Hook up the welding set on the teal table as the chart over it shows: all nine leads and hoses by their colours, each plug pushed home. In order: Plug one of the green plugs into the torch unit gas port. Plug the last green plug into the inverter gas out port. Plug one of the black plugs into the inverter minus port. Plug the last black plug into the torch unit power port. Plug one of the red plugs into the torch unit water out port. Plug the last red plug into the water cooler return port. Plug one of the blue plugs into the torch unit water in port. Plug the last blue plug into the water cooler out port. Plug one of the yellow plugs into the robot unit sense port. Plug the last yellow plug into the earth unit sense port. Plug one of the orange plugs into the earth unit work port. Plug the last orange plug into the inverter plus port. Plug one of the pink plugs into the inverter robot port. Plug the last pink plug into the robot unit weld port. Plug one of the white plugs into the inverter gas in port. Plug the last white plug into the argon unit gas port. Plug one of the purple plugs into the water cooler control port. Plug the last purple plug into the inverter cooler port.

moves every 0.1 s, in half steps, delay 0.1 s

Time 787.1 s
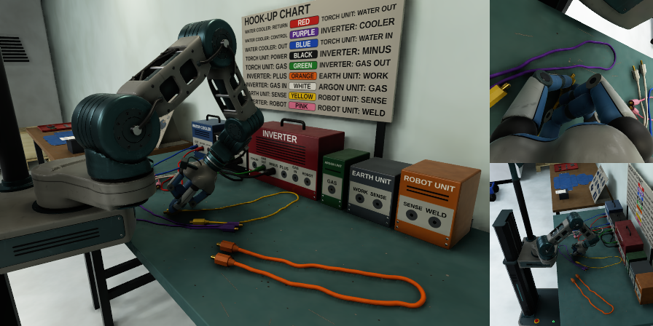C516 R450589459431572492488500599003t500489656i487500629m500510658r523500597e482485430

R500496500
hold
hold
Rt500500499
Rt500492499m500505500
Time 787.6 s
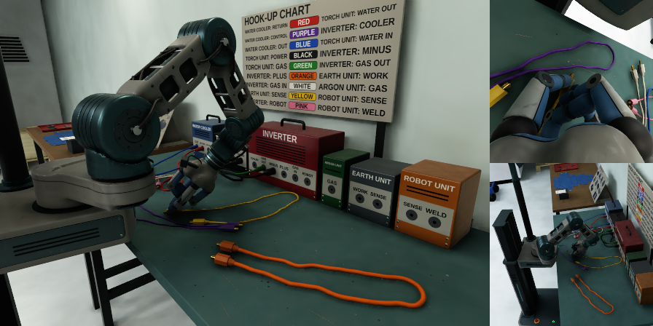C516 R450589459431572492488500599005t500488658i487500629m500512657r523500597e482485430

hold
Rt500491500m500505500
Rm500506500
Rm500506500
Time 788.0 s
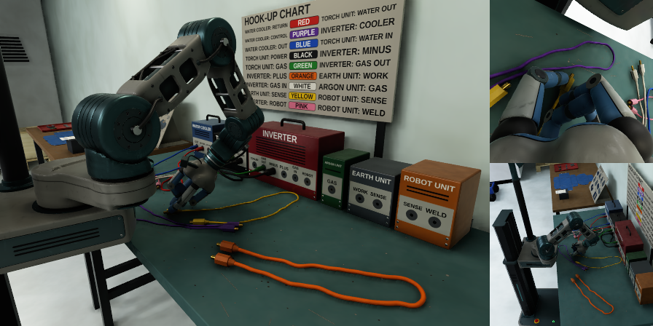C516 R450589459431572492488500599019t500479657i487500629m500517657r523500597e482485430

hold
hold
hold
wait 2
R495508497499496509500
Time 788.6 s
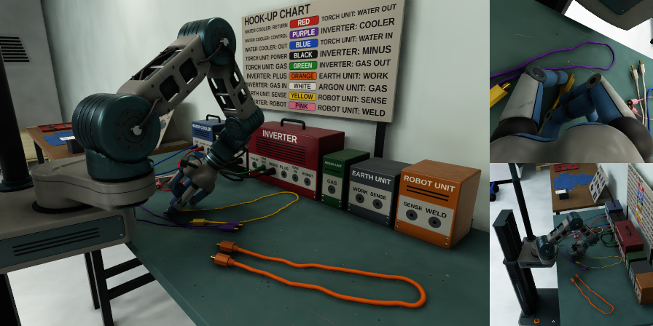C516 R450589459431572492488500599025t500478657i487500629m500522657r523500597e482485430

R489514495499490516500
R492518497500490514500
R497516498499494509500
R498510499499496504500
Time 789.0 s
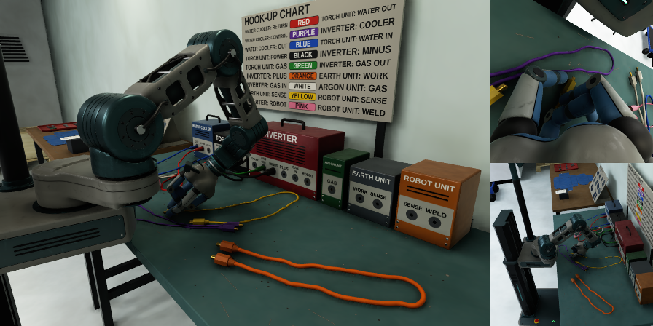C516 R448592458426566487483500599026t500478657i487500629m500522657r523500597e486490434

hold
R500504500499500502500
hold
hold
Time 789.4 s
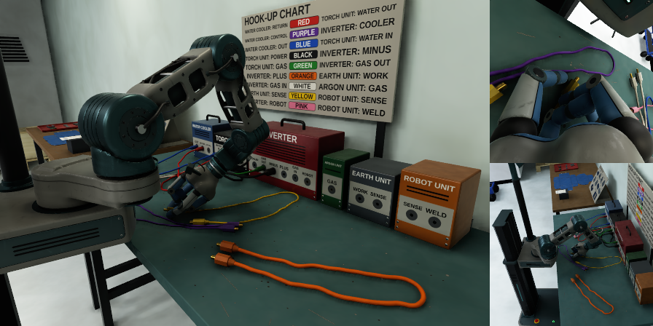C516 R448592458425565486482500598026t500478657i486500627m500522657r523500596e487492435

hold
R498500499499500497500
R497498501501500496500
hold
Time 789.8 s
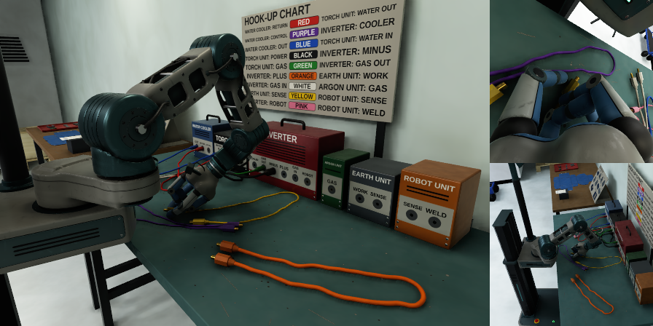C516 R448592458426565486482500598026t500478657i486500627m500522657r523500596e487492435

R500500500
hold
hold
hold
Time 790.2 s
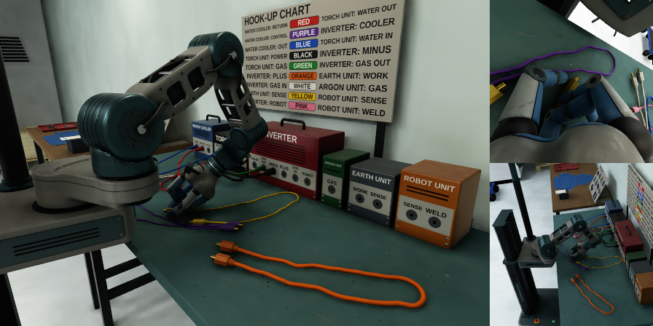C516 R448592458426566486482500598026t500478657i487500628m500522657r523500596e486491435

hold
Rt500509500m500495500
Rm500491498
Rm500491497
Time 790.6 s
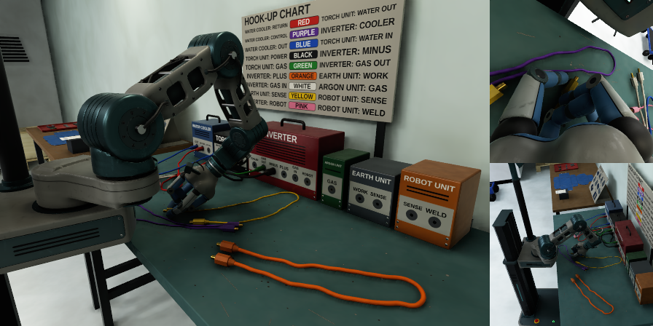C516 R448592458426566486482500598019t500482658i487500628m500520657r523500596e486491435

Rm500490496
Rt500504499m500489495
Rt500505499
Rt500507498
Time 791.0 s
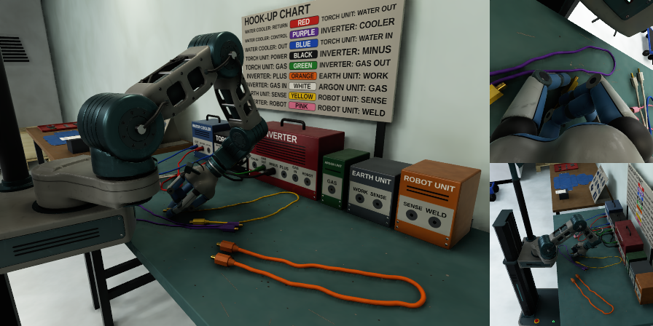C516 R448592458426566486482500598012t500485659i487500628m500516656r523500596e486491435

Rt500509496
Rt500510495
Rt500510493
hold
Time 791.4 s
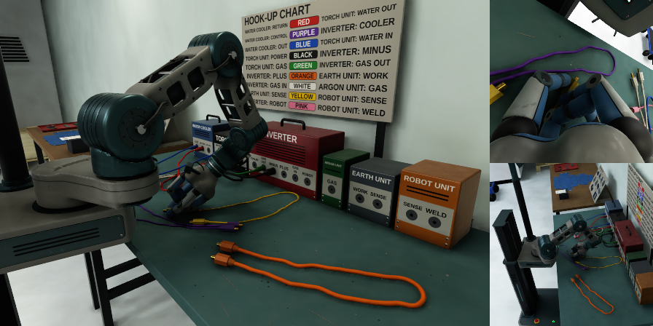C516 R448592458426566486482500598012t500486658i487500628m500516657r523500596e486491435

hold
hold
R499484497
R501464491501502498500
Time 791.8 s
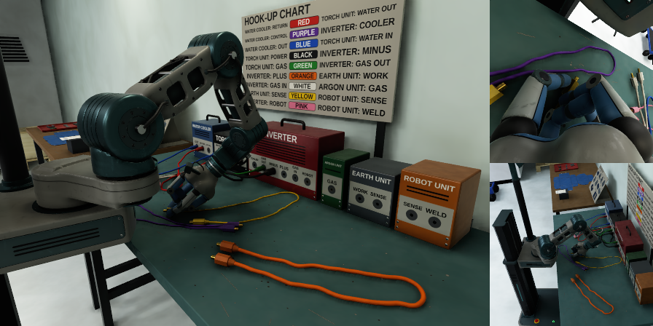C516 R448592458426566486482500598012t500486657i486500628m500517657r523500597e486491435

R507448483502512494500t500500501
R513440477501522488500t500500502e468442425
R525436471501532484500t500500503e460432405
R532434466501538481500t500504500
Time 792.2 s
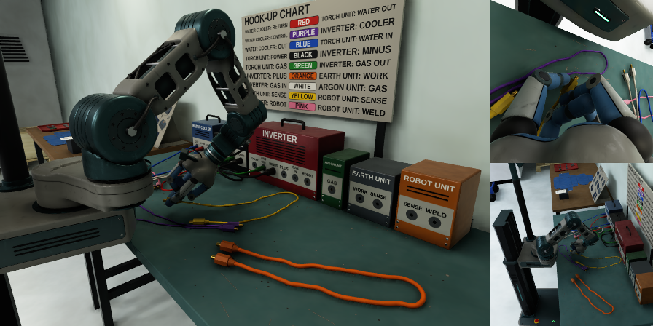C516 R451579454431572497496500600013t500482660i487500629m500514656r523500597e480478420

R543432461499542480500t500509497
R552430458496546481500t500512493
R562430455495548479500
R569434452493550481500
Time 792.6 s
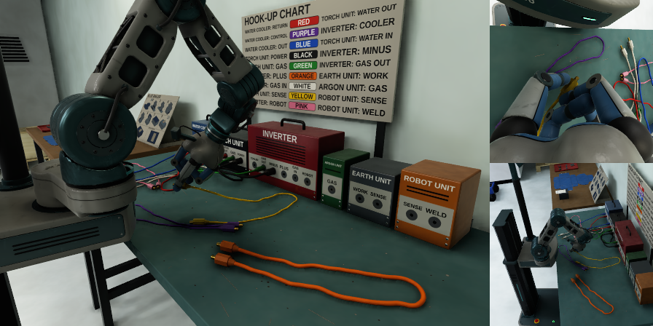C516 R460567447443581515525500597011t500485659i487500629m500515656r523500597e471467403

R576438452491552484500t500502498
R579442454492552487500t500501498
R581450456491550489500t500502497
R580456460492550490500t500505497
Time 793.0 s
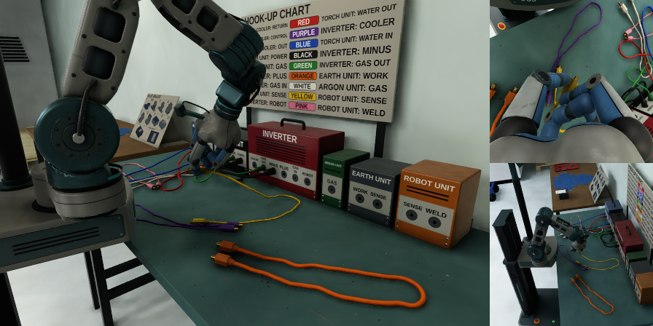C516 R478553437463588530562500578012t500483658i487500629m500515656r523500597e457458385

R579464462493548493500t500508497
R576472467495544497500t500510497
R575480471497536498500
R573486474497530498500
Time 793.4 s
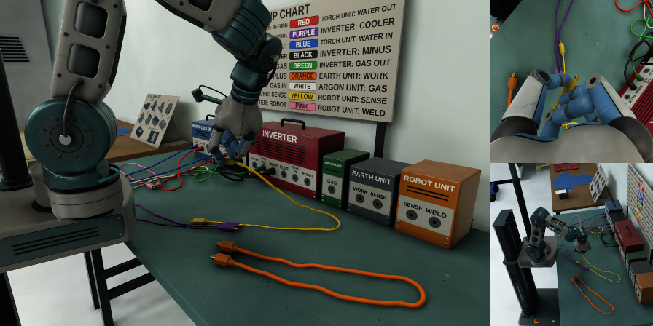C516 R495547430476590536583500555012t500485658i487500629m500516656r523500597e456457380

R574492475498522499500
R579498476501518498500
R586504473501524498500e546522490
R587508472502534501500
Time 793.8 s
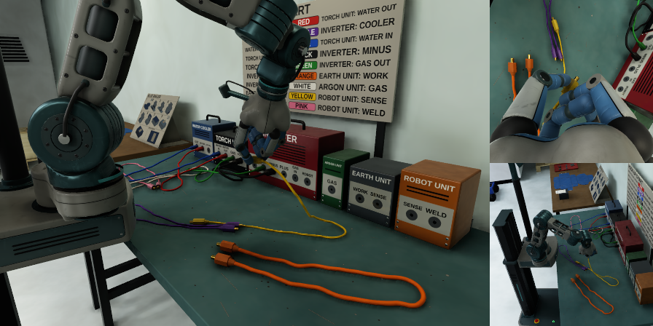C516 R509546425482590539590500543012t500486658i487500629m500516657r523500597e462459380

R589512468503542499500
R596516468504546498500
R599522468506546499500
R598526470507546500500
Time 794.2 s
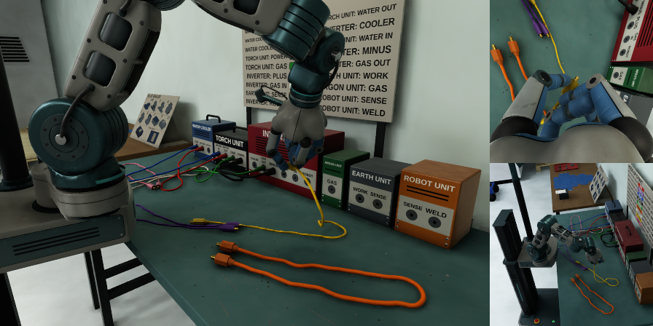C516 R529549419493589544599500515012t500486658i487500629m500516657r523500597e471464377

R597532471508548498500
R596534473508548498500
R596538476509546497500
R596542480511546495500
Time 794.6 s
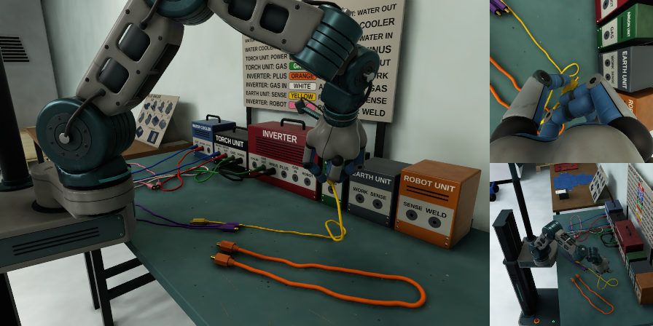C516 R552557412510586550597501478012t500486658i487500629m500516657r523500597e484471374

R593546483509548494500
R592548489510548492500
R589552497511546491500e534538504
R585554502511546491500
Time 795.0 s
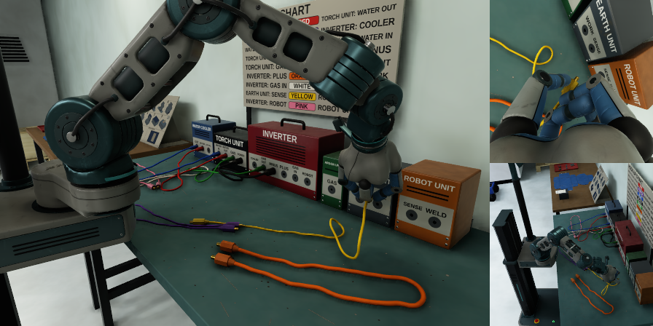C516 R572567410530582549585501447012t500486658i487500629m500516657r523500597e492479374

R575552507509542490500
R565548515508536488500
R551542520507532490500
R539536521506526492500
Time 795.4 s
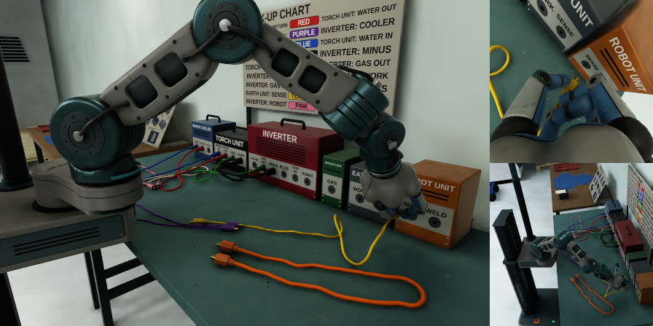C516 R585576412545577545570501429012t500486658i487500629m500516657r523500597e497484377

R528528519503516492500
R519522518501508496500
R510510509
R501504506500502500500
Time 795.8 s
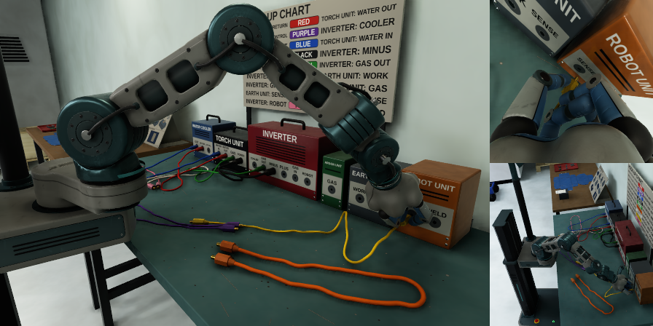C516 R591581415552574542562500422012t500486658i487500629m500516657r523500597e501488381

hold
hold
R502500501
hold
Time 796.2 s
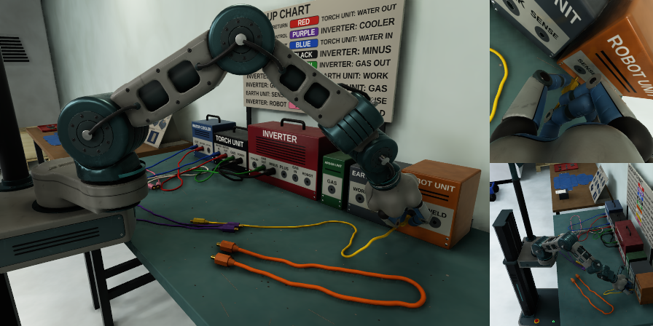C516 R591581415553574541562500421012t500486658i487500629m500516657r523500597e501488382

R500500500
hold
hold
R504500505499498502500
R507502512
